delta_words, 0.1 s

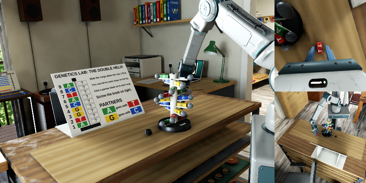R 183 372 1148, -24 97 -9, -37 -1 93, 36. Camera 401, -1 22 98, 100 6 0

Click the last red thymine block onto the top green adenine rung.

R down 7 tipaway 0
